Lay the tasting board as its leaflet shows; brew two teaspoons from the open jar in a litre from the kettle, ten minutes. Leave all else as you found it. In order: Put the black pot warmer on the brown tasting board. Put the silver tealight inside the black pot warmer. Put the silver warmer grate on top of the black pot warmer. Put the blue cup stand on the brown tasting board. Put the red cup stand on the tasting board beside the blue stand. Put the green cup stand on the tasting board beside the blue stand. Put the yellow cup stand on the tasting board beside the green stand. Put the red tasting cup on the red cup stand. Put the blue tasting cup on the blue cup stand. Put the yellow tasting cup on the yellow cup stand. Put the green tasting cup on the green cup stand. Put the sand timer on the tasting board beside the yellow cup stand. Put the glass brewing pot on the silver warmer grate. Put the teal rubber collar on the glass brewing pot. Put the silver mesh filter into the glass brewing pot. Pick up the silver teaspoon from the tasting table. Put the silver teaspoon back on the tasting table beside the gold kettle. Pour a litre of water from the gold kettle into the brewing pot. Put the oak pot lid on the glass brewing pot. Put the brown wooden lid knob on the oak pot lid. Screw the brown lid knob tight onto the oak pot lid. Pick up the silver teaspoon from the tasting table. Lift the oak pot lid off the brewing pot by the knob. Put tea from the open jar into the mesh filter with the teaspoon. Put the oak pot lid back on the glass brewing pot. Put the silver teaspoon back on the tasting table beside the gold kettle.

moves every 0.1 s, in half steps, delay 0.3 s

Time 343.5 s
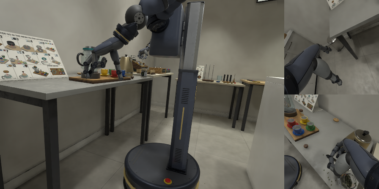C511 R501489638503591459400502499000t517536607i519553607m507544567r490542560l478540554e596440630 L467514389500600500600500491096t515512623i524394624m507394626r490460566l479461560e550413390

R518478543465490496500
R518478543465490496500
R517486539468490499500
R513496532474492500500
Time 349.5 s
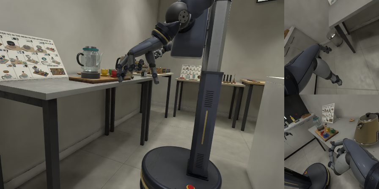C511 R540480644515557419402500482000t517541606i523549606m507545563r490543556l478542551e605443630 L498514378500600500600501491096t515512623i524394624m507394626r490460566l479461560e581413379

R500450500e502458499 L500450500e505458504
R500450500e502458499 L500450500e508458505
R500456500e500460500 L500458500e503460501
R500462500e500460500 L500462500e500460500
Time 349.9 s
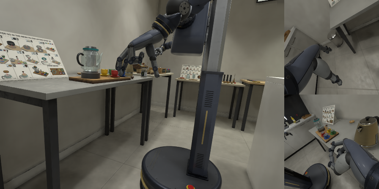C511 R540472644515557419402501482000t517541606i523549606m507545563r490543556l478542551e606435630 L498505378500600500600500491096t515512623i524394624m507394626r490460566l479461560e582406379

R500464500e500460500 L500464500e499462498
R500476500e498462501 L500474500e491464494
R500490500 Le491480494
hold
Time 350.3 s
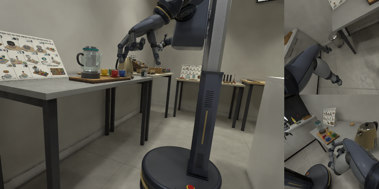C511 R540464644515557419402500482000t517541606i523549606m507545563r490543556l478542551e606429630 L498497378500600500600500491096t515512623i524394624m507394626r490460566l479461560e582399380

hold
R500498500
hold
Rt501507497i497496498
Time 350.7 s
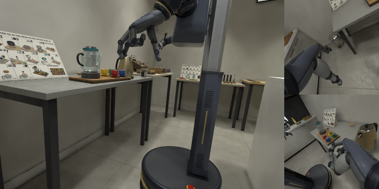C511 R540462644515557419402500482000t517541606i523549606m507545563r490543556l478542551e605424630 L498495378500600500600500491096t515512623i524394624m507394626r490460566l479461560e581394379

Rt501502503i496501505m499498505
Rt501487515i497517516m498500530r500500502
Rt498464518i499543518m498523553r500500503l501498502
Rt498452512i504546512m499556553r500498507l501497504
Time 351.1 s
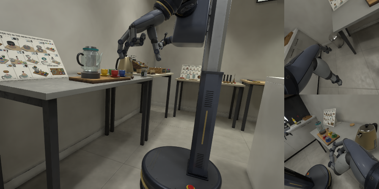C511 R540462644515557419402500482000t517540606i521550607m507545563r490543556l478542551e605424630 L498495378500600500600501491096t515512623i524394624m507394626r490460566l479461560e581394379

Rt498463503i504534501m501554531r500499504l500498504
Ri504514498m501534508l500499503
Rt500493499i502507498m501517500r500500502l500500502
Rt500496499
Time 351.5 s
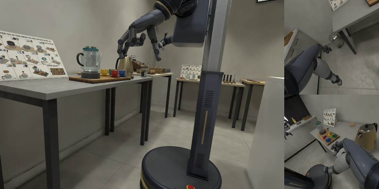C511 R540462644515557419402500482083t515495625i522599626m505589625r490541562l479539555e605424630 L498495378500600500600500491096t515512623i524394624m507394626r490460566l479461560e581394379

Rl500500502
Rr500500502
R499498498t500501501i500499501m500499500l501500502
R497496499507500500500r500499501l501500502
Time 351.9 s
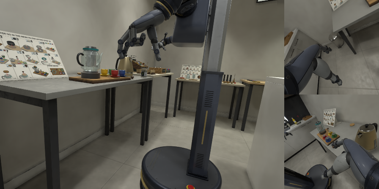C511 R540462644515557419402500482096t515488623i524606624m506606625r490541564l478539557e605424630 L498495378500600500600500491096t515512623i524394624m507394626r490460566l479461560e581394379

R491492501514502500500t500505501i500495501m500495500r500499501
R480490498522504501500t500504501m500499500
R475490497529504501500t500508502i500495501m500497500r500500499l500500499
R477492498534504502500t500505501i500495500m500496500r499500500l500501500
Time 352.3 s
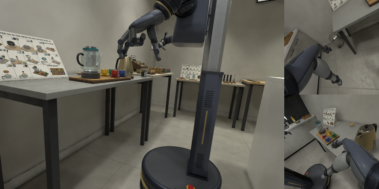C511 R540461645515560421402501482096t515488623i523604625m506605625r490541565l479539559e606424630 L498495378500600500600500491096t515512623i524394624m507394626r490460566l479461560e581394379

R480492498535504504500t500509500i500495500m500490500l500500501
R482494497535504504500t500507500i500496500m500490500r500500501l500500501
R481496496536506501500t500506499i500491500m500492500
R479496497536506501500t500506499i500496500m500495500
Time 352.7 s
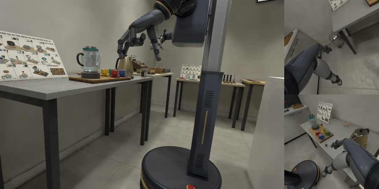C511 R535460645512576436401504486087t515496625i523597626m506600625r490540565l479539559e609423628 L498495378500600500600500491096t515512623i524394624m507394626r490460566l479461560e581394379

R476498496534504502500t500509500i500492500m500491500
R476502496534504502500t500508500i500496500m500495500
R476506496534504502500t500507500i500491500m500491500e514504496
R476512496537504503500t500507500i500490500m500495500e513506494
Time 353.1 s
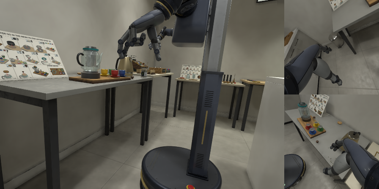C511 R530460645509591459401506491069t515506625i523590626m506589625r490540566l479539560e614422626 L498495378500600500600500491096t515512623i524394624m507394626r490460566l479461560e581394379

R479518497537504503500t500507500i500489500m501490500
R481524496534504502500t500508500i500495500m501495500
R481526496534504502500t500503500i500495500m500495500
R485522495534504502500t500503500i500496500m500496500
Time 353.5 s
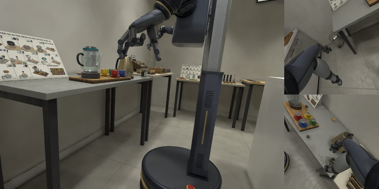C511 R524463645506599488400506496046t515516625i523577626m506579626r490540566l479539560e618422625 L498495378500600500600500491096t515512623i524394624m507394626r490460566l479461560e581395379

R491518494534506502500t500503499m500497499l500500499
R494516494536506501500t500501500m500499500l501500500
R494514494537504503500t500501500m500499500
R495516496537504503500
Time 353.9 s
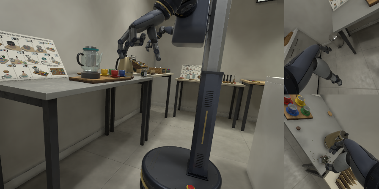C511 R521468645505599514400505501036t515521625i523572626m506573625r490540566l479539560e620421624 L498495378500600500600500491096t515512623i524394624m507394626r490460566l479461560e581395379

R495518496536504501500
R494520494536504501500
R492520495534504502500
R493522497534504502500
